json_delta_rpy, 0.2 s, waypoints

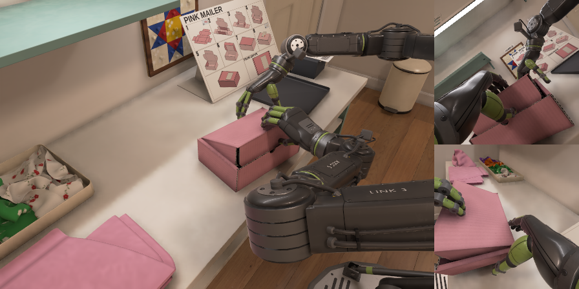R 541 -132 67, -28 38 -88, 81 59 0, 96, tips 15 -12 123, 21 106 124, 4 106 125, -13 107 122, -28 105 102. L 457 -36 112, 67 -27 -69, -64 26 -72, 45, tips 15 -17 124, 21 -77 125, 4 -77 125, -12 -76 122, -27 -73 109. Base. Camera 274 599 596, 38 -67 -64, -87 -50 0

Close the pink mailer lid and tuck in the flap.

{"right": {"position": {"x": -1.2, "y": 0.2, "z": -0.7}, "rotation": {"roll": -0.1, "pitch": 0.1, "yaw": 0.3}, "thumb": {"thumb_x": 0.1, "thumb_y": 0.8, "thumb_z": 0.3}, "index": {"index_x": 1.2, "index_y": -4.1, "index_z": 1.7}, "middle": {"middle_x": 0.0, "middle_y": 0.2, "middle_z": 0.0}, "ring": {"ring_x": 0.1, "ring_y": -0.8, "ring_z": 0.0}, "little": {"little_x": 0.4, "little_y": -0.5, "little_z": 0.6}}, "left": {"position": {"x": 0.1, "y": 1.9, "z": -0.8}, "rotation": {"roll": 1.7, "pitch": 3.3, "yaw": 0.0}, "grip": 0.45, "thumb": {"thumb_x": -0.1, "thumb_y": -1.8, "thumb_z": -0.1}, "index": {"index_x": 0.0, "index_y": 0.6, "index_z": 0.6}, "middle": {"middle_x": 0.0, "middle_y": 1.8, "middle_z": -0.6}, "ring": {"ring_x": 0.0, "ring_y": -0.3, "ring_z": 0.0}, "little": {"little_x": 0.0, "little_y": 0.2, "little_z": 0.0}}, "base": {"forward": -0.1, "left": -0.2, "turn_left": 0.0}}
